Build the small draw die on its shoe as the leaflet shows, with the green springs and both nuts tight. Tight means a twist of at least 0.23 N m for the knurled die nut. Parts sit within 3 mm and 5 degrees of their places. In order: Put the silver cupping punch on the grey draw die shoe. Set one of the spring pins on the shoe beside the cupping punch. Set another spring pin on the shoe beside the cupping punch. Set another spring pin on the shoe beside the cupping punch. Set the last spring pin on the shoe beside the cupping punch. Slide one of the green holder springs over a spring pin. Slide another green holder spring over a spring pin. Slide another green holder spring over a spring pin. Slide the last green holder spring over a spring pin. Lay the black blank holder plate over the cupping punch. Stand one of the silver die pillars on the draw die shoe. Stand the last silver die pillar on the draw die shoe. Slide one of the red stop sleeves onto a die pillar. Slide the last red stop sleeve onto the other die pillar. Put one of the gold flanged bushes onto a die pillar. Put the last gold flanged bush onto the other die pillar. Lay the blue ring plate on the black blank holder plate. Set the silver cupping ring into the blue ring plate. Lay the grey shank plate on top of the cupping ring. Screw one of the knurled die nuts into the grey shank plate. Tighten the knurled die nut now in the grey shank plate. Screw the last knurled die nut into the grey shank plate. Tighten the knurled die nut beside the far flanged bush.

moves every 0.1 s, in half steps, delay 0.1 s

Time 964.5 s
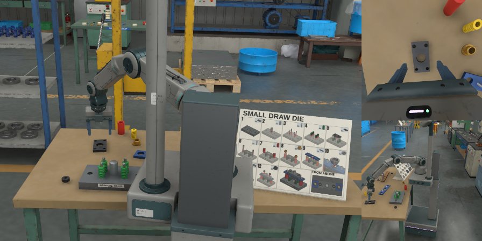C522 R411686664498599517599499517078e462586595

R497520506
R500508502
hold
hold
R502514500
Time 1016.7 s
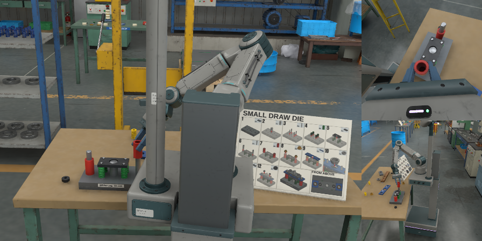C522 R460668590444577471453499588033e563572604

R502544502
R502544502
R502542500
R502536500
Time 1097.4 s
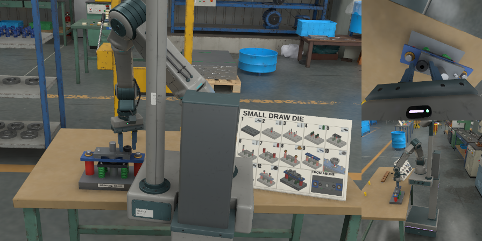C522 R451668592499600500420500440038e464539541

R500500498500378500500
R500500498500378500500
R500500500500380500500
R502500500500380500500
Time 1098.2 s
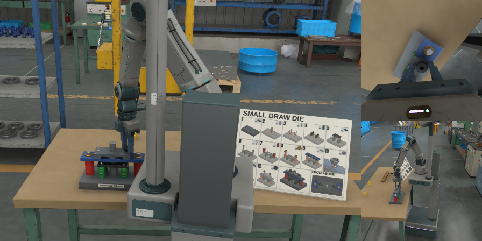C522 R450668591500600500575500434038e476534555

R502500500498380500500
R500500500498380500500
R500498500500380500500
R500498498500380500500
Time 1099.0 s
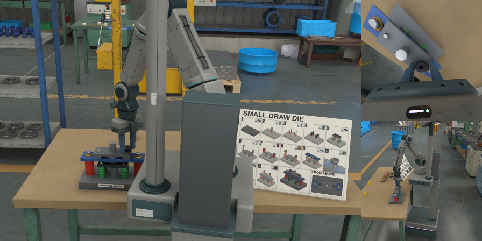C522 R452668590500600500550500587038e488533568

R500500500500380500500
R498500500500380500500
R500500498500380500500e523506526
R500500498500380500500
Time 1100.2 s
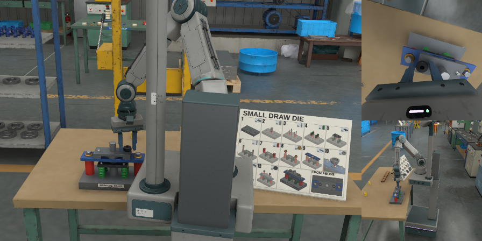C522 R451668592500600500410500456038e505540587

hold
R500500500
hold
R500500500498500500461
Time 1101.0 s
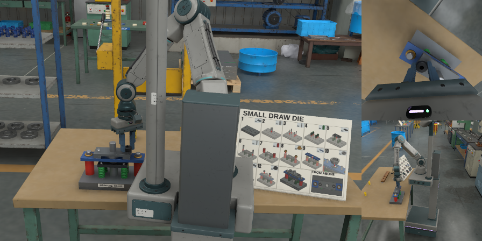C522 R451668592500600500421500439029e506542589

R502500500500574502500
R502500500500610500500
R502500502500622500500
R502500502500622500500
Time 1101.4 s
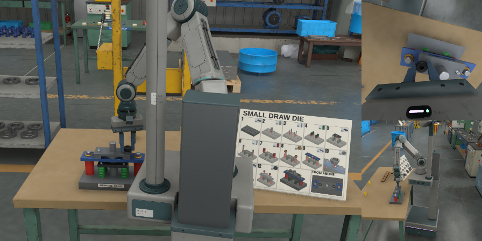C522 R452668592499600500402499480029e503539585

R502498502500622500500
R502498500500624500500
R502498500500624500500
R502498500500622500500
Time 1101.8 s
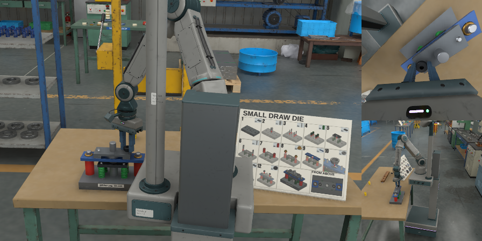C522 R452668591499600500431499572029e495535576

R502498500500622500500
R502498500500622500500
R502498500500622498500
R502498500500622500500
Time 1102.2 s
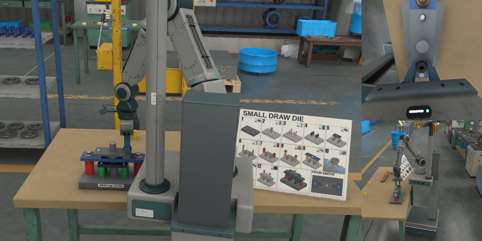C522 R452668590500600501512499599029e489534569

R502498500500622500500
R502498500500622500500
R502498500500622500500
R502498500500622500500e469500467
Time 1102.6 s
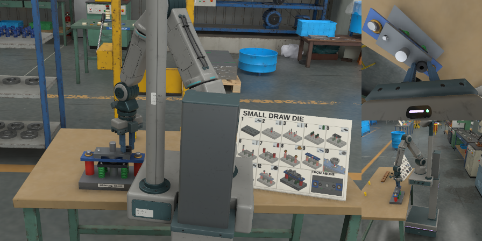C522 R451668590500600500585499552029e483533563

R502500502500622500500
R502500502500622500500
R502500502500622500500
R502500500500622500500
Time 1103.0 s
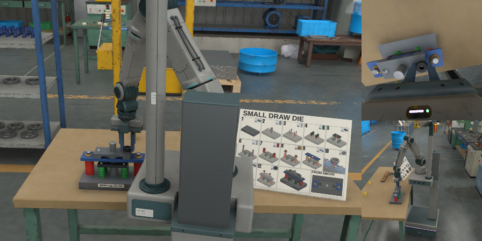C522 R450668590501600500594499466029e477534556

R502500500500622500500
R502500500500622500500
R502500500500620500500
R502500500500620500500
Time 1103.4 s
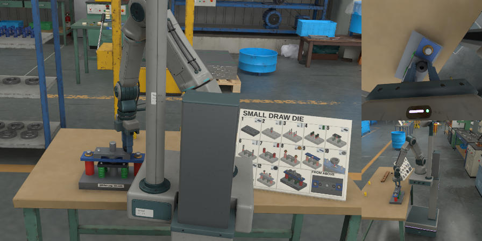C522 R450668591500600499532499405029e471535550

R502500500500622500500
R502500500500622500500
R502500500500622500500
R502500500500622500500
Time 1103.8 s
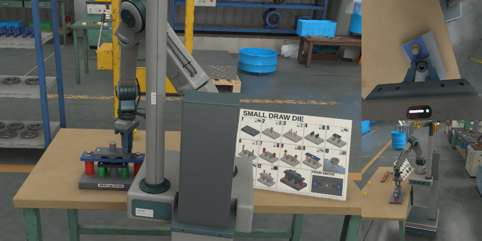C522 R451668592499600500457499410029e467537545

R502500500500622498500e460526456
R502500500500594498500e462528457
R502500500500548500500
hold
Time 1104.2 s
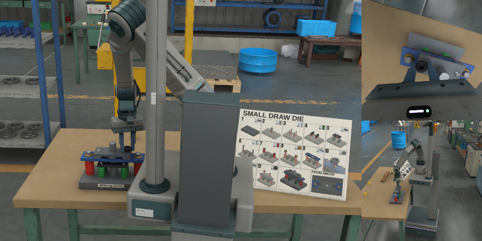C522 R451668592499600500403499474029e459542536

hold
R502500500500498500514
R502500500500498500510
R502500500
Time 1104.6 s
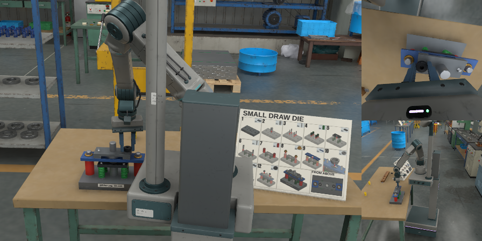C522 R452668592499600500403499477041e459542536

hold
R500500500500492500500
R502500500500450500500
R502500500500406500500
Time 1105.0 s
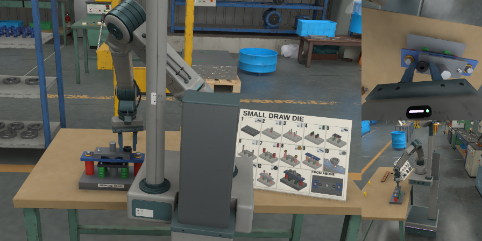C522 R452668592499600500404499471039e460541537

R500500500500384500500
R498500500500380500500
R500500500500378500500
R500498500500378500500
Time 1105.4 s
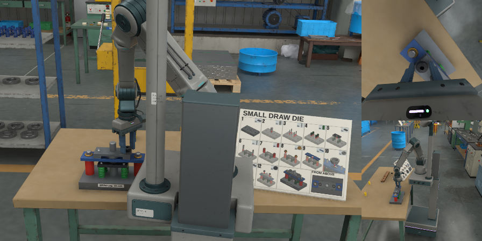C522 R451668592500600500458499409039e466537545

R500498500500380500500
R498500500500380500500
R500500500500380500500
R500500500500380500500
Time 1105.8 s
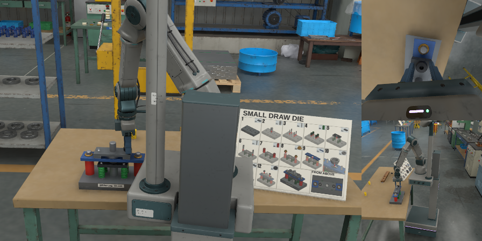C522 R450668591500600500544500410039e473535552

R502500498498380500500
R500500500498380500500
R500500502500380500500
R502498500500380500500
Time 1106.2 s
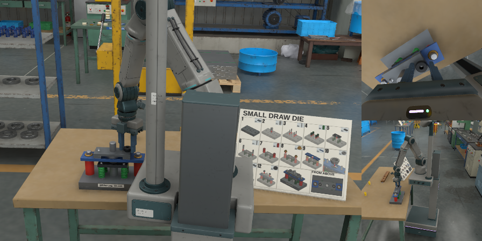C522 R450668590501600500597499477039e479534558

R502498498500380500500
R502500500500380500500e522498524
R500500502500380500500
R500500500500380500500
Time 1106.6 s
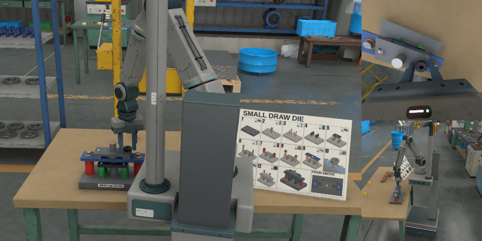C522 R451668590501600500586499552039e483533563

R500500500500380500500
R502500500500380500500
R500500500500380500500
R500500500500380500500
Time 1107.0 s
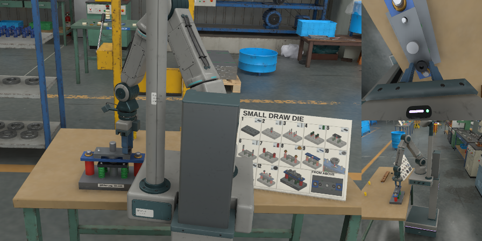C522 R452668590500600501503499600039e490534571

R500500500500380500500
R500500500500380500500
R500500500500380500500
R500498502500380500500
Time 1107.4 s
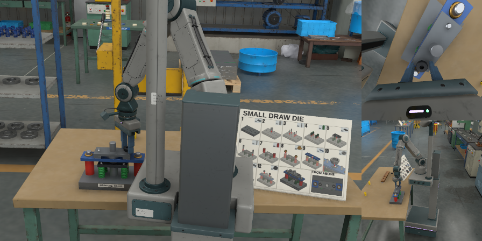C522 R452668591500600501425499566039e496536578

R502498500500380500500
R502500500500388500500e525512528
R500500500500428500500
hold
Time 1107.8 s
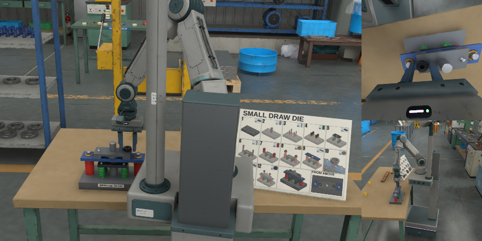C522 R452668592499600500400500496039e501538583

hold
hold
R502500500500500500461
hold
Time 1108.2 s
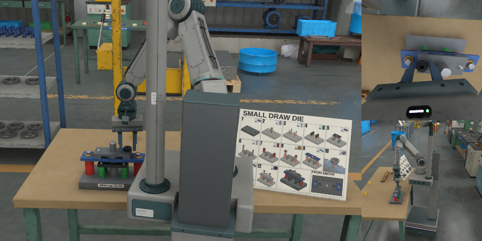C522 R452668592499600500401499485037e501538584

hold
hold
R502500500500526500500
R502500500500572500500
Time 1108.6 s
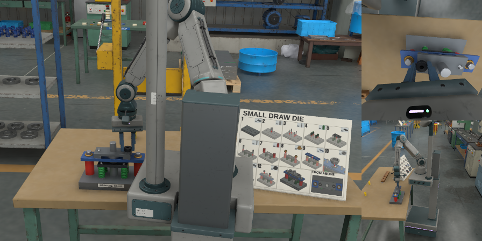C522 R452668592499600500400499491028e501538583

R502500500500606500500
R502500498500618500500
R500500500500618500500
R500500500500618500500
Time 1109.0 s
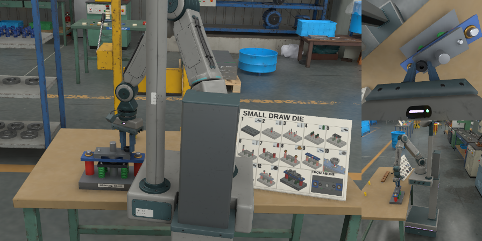C522 R452668591499600500418499558028e497536578

R498502500500618500500
R498502500500618500500
R498502500500618500500
R498500500500618500500
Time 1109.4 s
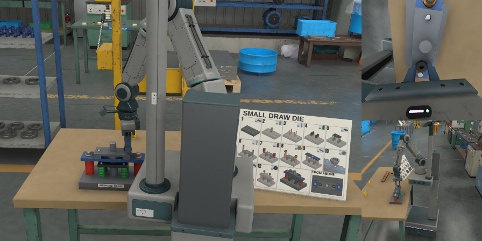C522 R452668590500600501502499600028e489534570

R498500500500618500500
R498500500500618500500
R498500500500618500500
R498500500500618500500
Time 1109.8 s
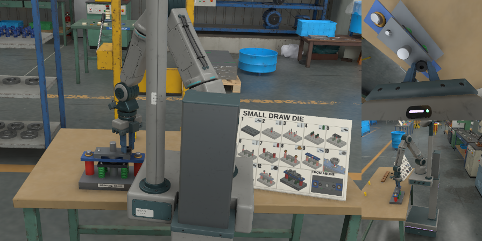C522 R451668590501600500577499563028e484533564

R498500502500616500500
R498500502500616500500
R498500502500618500500
R498500502500618500500
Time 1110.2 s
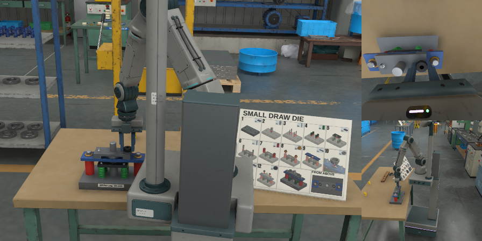C522 R450668590501600499600499493028e480533560

R498502502500618500500
R500502500502618500500
R500502500502618500500
R500502500500618500500
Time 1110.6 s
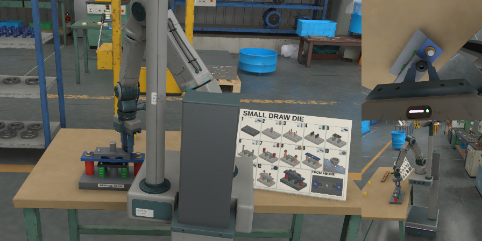C522 R450668591500600499550499414028e473535552

R500502498500618500500e466514463
R500502498500616500500
R500502498500616500500
R500502498500618500500
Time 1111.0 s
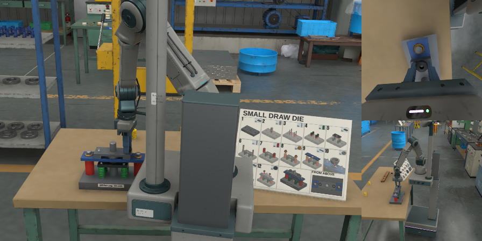C522 R450668592499600499478499402028e468537546

R500502500500592500500
R500502498500546500500
hold
hold
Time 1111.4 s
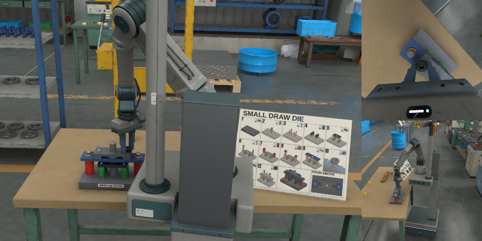C522 R451668592499600500432499427028e463539541

R502502498500502498515
R502502498500502498511
R500502498498500500500
hold
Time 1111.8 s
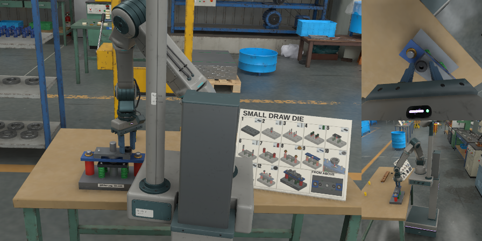C522 R451668592499600500431500427039e463540541

R502500502500500500500
hold
hold
R500500500
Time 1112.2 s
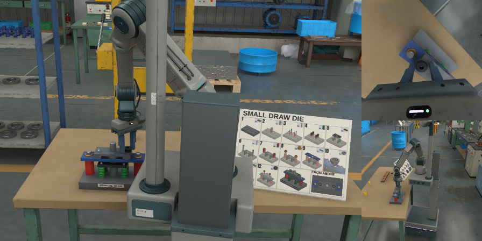C522 R451668592499600500431499427039e463540541

hold
R500496498
R502478500
R504460502
R509450505500498500500
